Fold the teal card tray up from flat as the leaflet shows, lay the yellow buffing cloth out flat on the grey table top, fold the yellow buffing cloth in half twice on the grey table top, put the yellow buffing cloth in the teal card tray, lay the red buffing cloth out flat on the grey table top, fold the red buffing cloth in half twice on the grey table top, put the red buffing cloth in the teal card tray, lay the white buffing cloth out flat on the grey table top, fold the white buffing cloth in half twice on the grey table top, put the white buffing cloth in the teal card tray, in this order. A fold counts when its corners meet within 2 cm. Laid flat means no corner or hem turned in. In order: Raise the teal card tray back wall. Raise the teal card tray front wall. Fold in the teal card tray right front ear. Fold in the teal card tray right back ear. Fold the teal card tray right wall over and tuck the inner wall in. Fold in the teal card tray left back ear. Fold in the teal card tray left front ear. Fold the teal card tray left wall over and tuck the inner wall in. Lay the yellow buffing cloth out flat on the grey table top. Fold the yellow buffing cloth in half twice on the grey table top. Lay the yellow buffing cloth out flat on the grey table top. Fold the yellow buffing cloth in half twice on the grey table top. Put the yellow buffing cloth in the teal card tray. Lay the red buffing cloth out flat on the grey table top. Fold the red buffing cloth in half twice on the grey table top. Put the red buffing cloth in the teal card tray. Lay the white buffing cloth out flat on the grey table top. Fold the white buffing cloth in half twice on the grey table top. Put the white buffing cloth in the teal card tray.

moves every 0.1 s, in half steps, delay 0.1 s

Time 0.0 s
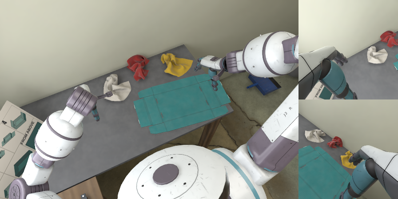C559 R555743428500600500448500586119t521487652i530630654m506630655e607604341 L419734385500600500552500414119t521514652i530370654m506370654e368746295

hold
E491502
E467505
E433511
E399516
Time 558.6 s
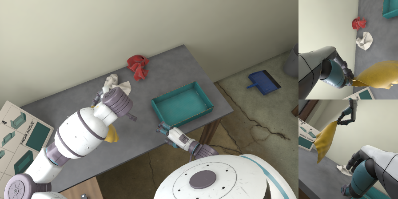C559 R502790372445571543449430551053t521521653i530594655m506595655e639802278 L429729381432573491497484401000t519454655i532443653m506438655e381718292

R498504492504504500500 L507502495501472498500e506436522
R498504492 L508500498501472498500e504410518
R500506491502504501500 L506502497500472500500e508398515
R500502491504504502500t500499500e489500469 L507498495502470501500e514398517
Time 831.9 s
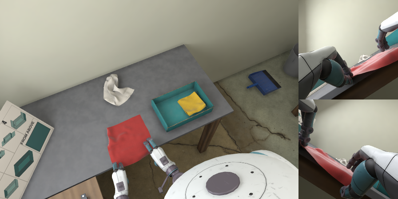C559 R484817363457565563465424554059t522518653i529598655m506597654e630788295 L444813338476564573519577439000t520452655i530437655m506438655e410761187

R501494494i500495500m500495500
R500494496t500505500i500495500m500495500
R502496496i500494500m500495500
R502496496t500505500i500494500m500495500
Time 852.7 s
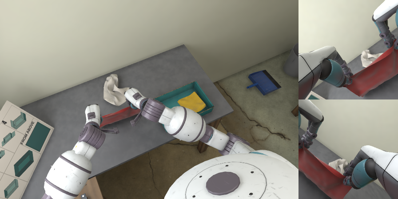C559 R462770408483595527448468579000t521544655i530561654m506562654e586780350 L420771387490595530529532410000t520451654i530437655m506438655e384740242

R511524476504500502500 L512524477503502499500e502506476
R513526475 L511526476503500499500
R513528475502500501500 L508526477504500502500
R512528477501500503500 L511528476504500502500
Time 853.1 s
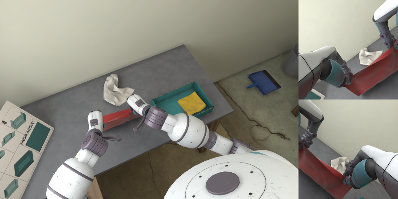C559 R465776403482594528448466578000t521544655i530561654m506562654e591783345 L422776382490594532529533410000t520451654i530437655m506438655e385742237

R512528477504500502500 L511528476
R512526477504500502500 L511526476502500501500
R512528474 L511526476504500502500
R511526476502500501500 L512530474e505508473
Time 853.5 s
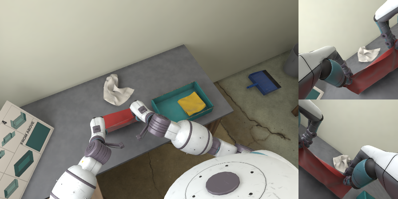C559 R467782398481593530448464578000t521544655i530561654m506562654e596785339 L424781377489593534528536411000t520451654i530437655m506438655e386744231

R511526476504500502500 L511530476502500501500
R512526477 L510528478502500501500
R512530477502500501500e528504479 L512528477503500499500
R512528477502500501500 L511524476504500500500
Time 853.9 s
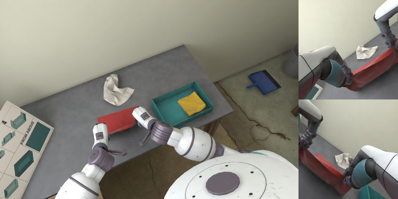C559 R469787393479593532449462577000t521544655i530561654m506562654e601787333 L427788373488593535528537412000t520451654i530437655m506438655e388747226

R511528476502500501500 L511524476
R511526476502500501500 L511526476502500501500
R512526474504500502500 L511528476502500501500
R513524475 L512528477502500501500
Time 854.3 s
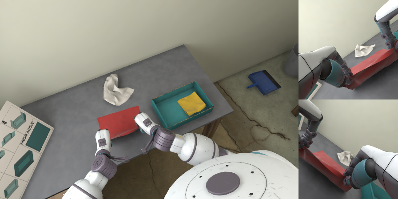C559 R472794387479592533449461577000t521544655i530561654m506562654e607788326 L429793367488592538528540413000t520451654i530437655m506438655e390750219

R513526475 L512528477502500501500e507508479
R512524477502500501500 L512526477504500502500
R511526476504500502500 L513526475
R511526476 L513526475502500501500
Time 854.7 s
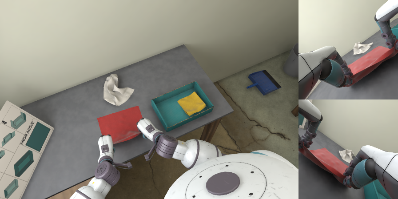C559 R475799382478591535450459576000t521544655i530561654m506562654e611789320 L432799362487591540527542413000t520451654i530437655m506438655e392752215

R513526475 L512524474502500501500
R514524474502500501500e523498478 L513524473502500501500
R513522473 L514524474
R512522474 L513524475502500501500
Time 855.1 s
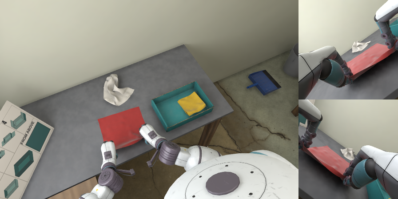C559 R477803377477591536450458575000t521544655i530561654m506562654e614790316 L434803357487590541527543414000t520451654i530437655m506438655e394753211

R512522474502500501500 L512522474e507502479
R510518478 L508518477
R507514483 L507514483
R504508493 L505510491501500498500
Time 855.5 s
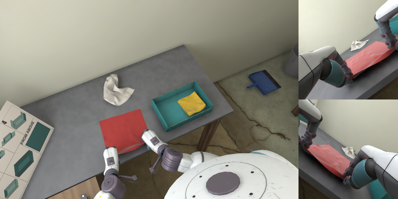C559 R479808372476590537450456575000t521544655i530561654m506562654e618790311 L437808352486590541527544414000t520451654i530437655m506438655e396754206

hold
hold
R500500500
Rt501511497i500496499
R503500495497498501500t501509498i500499500m500501500 L500500496497500501500t502490497i500503499m500501499
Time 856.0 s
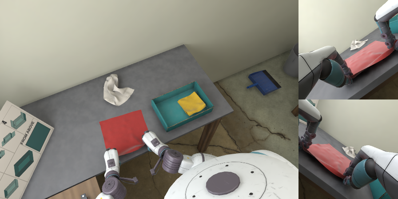C559 R480809371476590537450456575000t521544655i530561654m506562654e618790310 L437809351487590542527544414000t520451654i530437655m506438655e396754205

R505502491496498500500i500502500m500502500 L502500492496500500500t502493498i500502499
R506502489495498497500t500503499i499509501m500506500 L502500492494500499500t502499499i500496500m500495499
R506502489493500496500t500506499i500506501m500502500 L502500492492500498500t502496498i500499499m500499499
R505500491495500497500t501503498i500506498m500504500 L502498492494500499500t503498499i500492501m500496500
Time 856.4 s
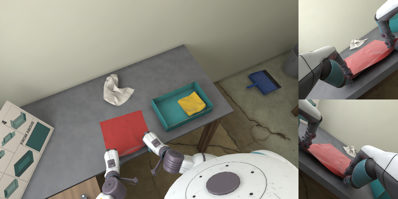C559 R480809370477591534449458575000t521546654i530564655m506565654e619789310 L438809350487591539528541413000t519453654i530437655m506436655e396753205

R506498489495500497500t501504498i500507500m501500500 L503498490494500499500t503495498i500495499m500499500
R508496486494500494500t501499499i500511499m500503500 L504498489493500496500t504498498i500491498m500496500
R509494484492500493500i500504498m500502500 L506496489491500495500t503497499i500493497m500499500
R508494486491500495500t500494500i500501499m500505500 L506496489490500497500t502502499i500490498m500497500
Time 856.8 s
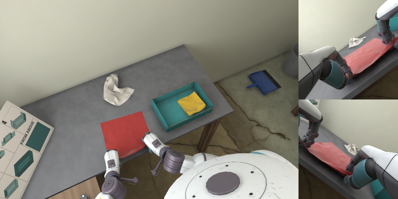C559 R482809367480593530448464577002t522549653i530574655m506568654e619789310 L438809347489593534528536411000t522450652i530431654m506432654e394751206

R508494486491500495500t500496500i500498500 L506494489490500497500t500505501i500496501m500496500
R508492486492500493500t500494500i500502501m500506500 L504494489490500497500t499510501i500497502m500493500
R508492486492500493500i500501500m500503500 L503492490490500497500t498507501i500501501
R506488494490500493500t500494500i500505500m500505500e490500519 L501486498489500496500t499508500i500497500m500493500
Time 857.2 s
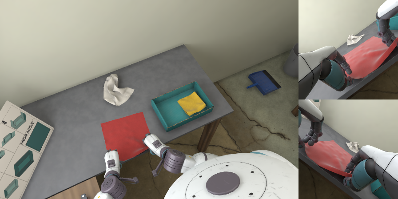C559 R484807363483596524447470579011t522543653i530574654m506574654e619789311 L440808345491596528529529409011t522457653i530424654m506427654e392749207

R503480499486500492500t500498500i500502500m500502500 L500478504487500495500t499502500i500500501m500498500
R500474504487500491500t500495500i500505500m500505500 L496474507484500496500t500504500i500497500m500496500
R497474505487500491500t500497500i500502500m500502500 L497476505484500496500t500502500m500498500e480482532
R498474504487500491500t500495500i500505500m500505500 L497474505484500496500t500505500i500495500m500495500
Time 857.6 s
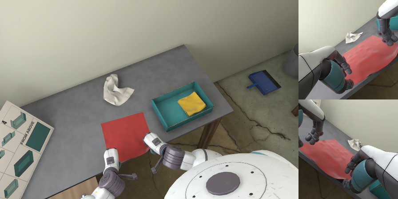C559 R485803363489598516445480581021t521537653i530579654m506579654e614790316 L440804345494598518530519406019t521462653i530422655m506422654e389746212

R498474504485500490500t500493500i500507500m500507500 L497474505485500494500t500508500i500492500m500493500
R496474507487500491500t500490500i500510500m500510500 L494472511485500494500t500510500i500490500m500490500
R495476509487500491500t500489500i500511500m500511500 L492474519485500494500t500511500i500490500m500489500
R493478512489500492500t500490500i500510500m500510500 L489474524486500497500t500510500i500490500m500490500
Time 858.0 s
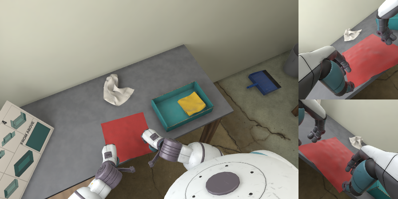C559 R484799363494600508445490583036t521530653i530586654m506586654e608790320 L439799345497600509530509405035t521470653i530414654m506414654e387744217

R492478511488500493500 L490476522486500497500
R494486506491500495500 L493484512
L498494504496500498500
hold
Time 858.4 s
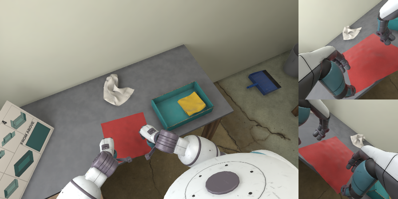C559 R483795365499600500444500583055t521521653i530596654m506596654e601790325 L437795349499600500530500405054t521479653i530404654m506404654e385743225

L500498500
hold
hold
hold
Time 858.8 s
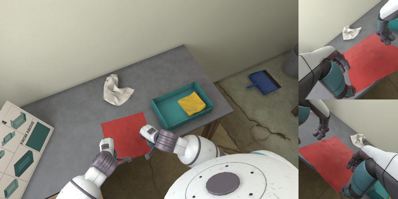C559 R483795365499600500444500583055t521520653i530596654m506596654e601790325 L437794349500600500530500405055t521479653i530404654m506404654e385743225

L499500502
hold
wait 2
R496502511
R494504524e496492516
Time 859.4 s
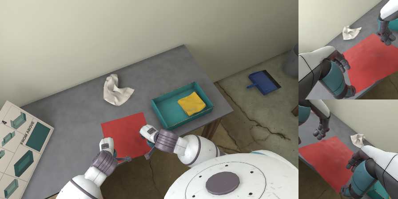C559 R483795365499600500444500583055t521520653i530596654m506596654e601790325 L437794349500600500531500405055t521479653i530404654m506404654e385743225

R489506537
R484508546498500499500
R482512550 L500502500
R483510552
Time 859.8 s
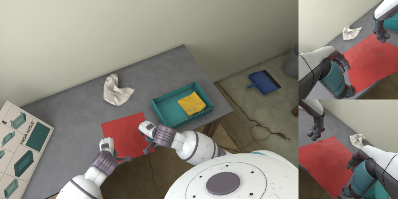C559 R481796372500600499444501583055t521520653i530596654m506596654e599789329 L437794349499600500531500405055t521479653i530404654m506404654e385743225

R483508552500500500500
R483508552499500497500
R481508551
R481508551
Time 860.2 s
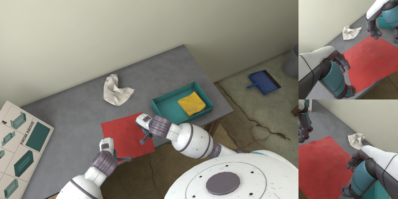C559 R478798383501600498444502583055t521520653i530596654m506596654e594788334 L437795349499600500531500405055t521479653i530404654m506404654e385743225

R484510550500500500500e486490526
R486514547
R487522545500500500500
R488532539
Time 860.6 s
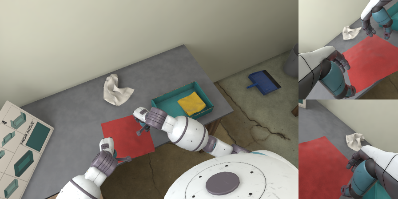C559 R474800393503600498444503583055t521520653i530596654m506596654e590786340 L437795349499600500531500405055t521479653i530404654m506404654e385743225

R490538535
R492538532
R496532520
R498526508
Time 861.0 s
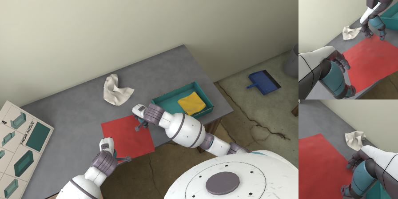C559 R472808401503600497444504583055t521520653i530596654m506596654e588785341 L437795349499600500531500405055t521479653i530404654m506404654e385743225

R500516500
hold
hold
hold
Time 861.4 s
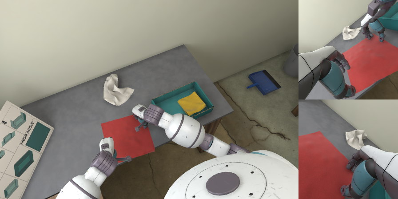C559 R472811402502600498444503583055t521520653i530596654m506596654e589785340 L437794349499600500531500405055t521479653i530404654m506404654e385743225

Ri500500501
hold
R503504499
Ri500501500
hold
R498502504
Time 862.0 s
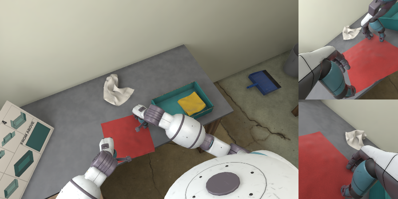C559 R472811402502600498444503583055t521520653i530596655m506596654e589786340 L437795349500600500531500405055t521479653i530404654m506404654e385743225

R496502507498498499500
R492502511
R492504514498498499500
R490504515500496500500i500502500
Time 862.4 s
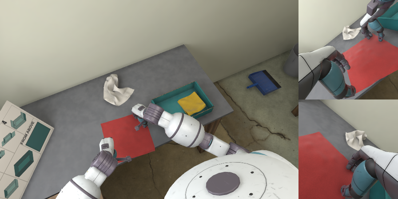C559 R471811404502600498443503582055t521520653i530595655m506596654e588785341 L437794349499600500531500405055t521479653i530404654m506404654e385743225

R491504516500496500500
R491504516500496500500i500503500
R490502515
R490504515498496499500
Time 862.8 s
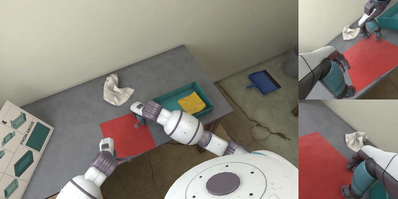C559 R469811407502600498441503581055t521520653i530596654m506596654e586784343 L437794349499600500531500405055t521479653i530404654m506404654e385743225

R490504515
R493504512500496500500
R495504509
R497504505m500501501
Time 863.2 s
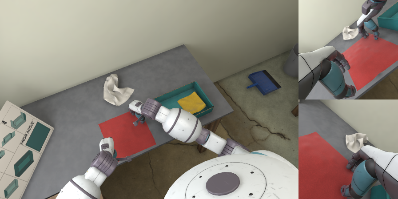C559 R467811410502600498439503579055t521520653i530596654m506596654e585783345 L437794349499600500531500405055t521479653i530404654m506404654e385743225

hold
Ri500502501
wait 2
R500490500i500501500
R502478496499500497500
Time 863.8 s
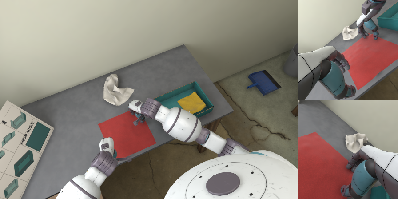C559 R467811410501600498439502579056t521520653i530597655m506596655e584783345 L437794349499600500531500405055t521479653i530404654m506404654e385743225

R509466487
R516466475i500499500
R525470463500502500500
R529478454500504500500
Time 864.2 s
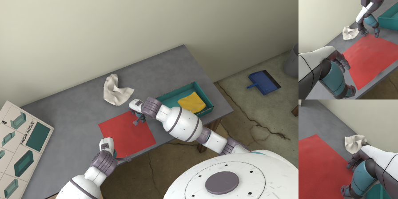C559 R468805407502600498439503579057t521520653i530597655m506597655e585783346 L437795349500600500531500405055t521479653i530404654m506404654e385743225

R531484451
R531486451500502500500
R531488451500504500500m500500499
R531488451500504500500
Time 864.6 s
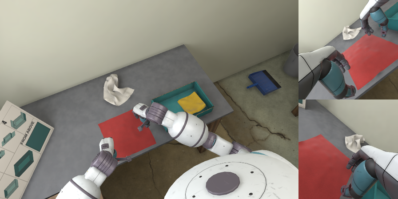C559 R475801398501600499440502580056t521520653i530597655m506597655e592785341 L437794349500600500530500405055t521479653i530404654m506404654e385743225

R531488451500504500500
R531486451e533504481
R531486451500502500500
R530486453500502500500
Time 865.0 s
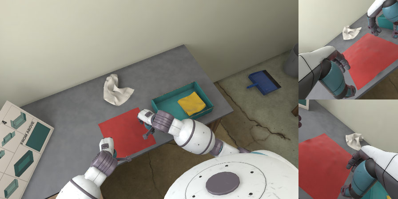C559 R481798387501600499443501582056t521520653i530597655m506597654e598787335 L437795349500600500530500405055t521479653i530404654m506404654e385743225

R525488461500502500500
R518492471
R510496485501502498500
hold
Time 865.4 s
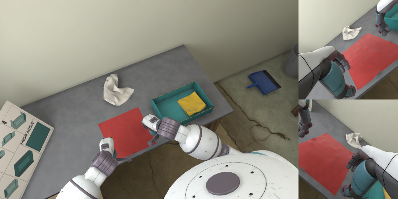C559 R487795379500600500444500583056t521520653i530597655m506597654e604787331 L437794349500600500530500405055t521479653i530404654m506404654e385743225

hold
hold
R499504493498500499500 L502506496
R500508487 L505512496
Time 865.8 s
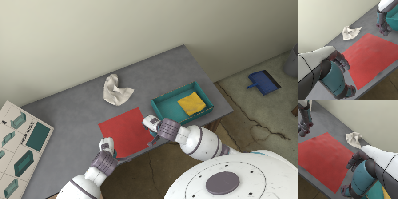C559 R487795378501600500444500583056t521520653i530597655m506597654e604787331 L437795349500600500531500405055t521479653i530404654m506404654e385743225

R501516482498500499500 L507518492498500499500
R503520479 L509520491
R502520476497500501500 L510524490498500499500
R502520476497500501500 L510524490498500499500
